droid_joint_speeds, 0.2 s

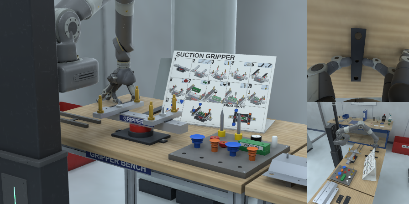R joints 0 61 23 87 -43 44 -59, 641 182 1, 0 3 -100, 9 100 3, 26, tips 0 -28 155, 30 122 159, 0 21 158, -30 122 159. Torso joints 900. Base. Camera -1139 -1152 555, 81 53 -24, 55 -84 -1

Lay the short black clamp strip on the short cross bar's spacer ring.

[0.00, 0.01, 0.00, -0.02, 0.00, 0.00, 0.00, 0.93, 0.000, 0.026, -0.012, 0.000, -0.027, 0.027, 0.000, -0.034, -0.021, 0.000, -0.028, 0.019, 0.000, 0.000, 0.000, 0.00]
